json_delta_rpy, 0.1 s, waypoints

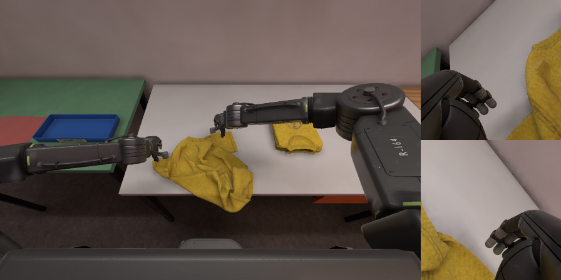R 568 -39 902, -1 0 -100, 95 31 -1, 45, tips 12 11 104, 18 68 105, 3 69 105, -10 69 103, -23 71 91. L 457 205 900, 0 0 -100, -100 -7 0, 45, tips 13 -11 104, 18 -68 105, 3 -68 105, -10 -69 102, -23 -70 92. Base. Head 0 54. Camera 127 1 1454, 58 0 -81, 0 -100 0

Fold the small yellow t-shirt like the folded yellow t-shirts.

{"right": {"position": {"x": 15.7, "y": 6.6, "z": -10.3}, "rotation": {"roll": 0.4, "pitch": -0.6, "yaw": -1.6}, "thumb": {"thumb_x": -0.2, "thumb_y": -0.2, "thumb_z": 0.0}, "index": {"index_x": 0.0, "index_y": 0.1, "index_z": 0.0}, "middle": {"middle_x": 0.0, "middle_y": -0.6, "middle_z": -0.1}, "ring": {"ring_x": 0.0, "ring_y": -0.5, "ring_z": 0.0}, "little": {"little_x": 0.1, "little_y": -0.1, "little_z": 0.0}}, "left": {"position": {"x": -0.9, "y": -4.5, "z": -9.3}, "rotation": {"roll": 0.0, "pitch": 0.0, "yaw": 1.8}, "thumb": {"thumb_x": 0.2, "thumb_y": 0.4, "thumb_z": -0.1}, "index": {"index_x": 0.0, "index_y": -0.6, "index_z": -0.3}, "middle": {"middle_x": 0.0, "middle_y": -0.1, "middle_z": 0.0}, "ring": {"ring_x": 0.0, "ring_y": 0.2, "ring_z": 0.0}, "little": {"little_x": 0.8, "little_y": -0.5, "little_z": -0.3}}, "base": {"forward": 0.2, "left": 0.3, "turn_left": 0.0}, "head": {"pan": 0.2, "tilt": -0.5}}
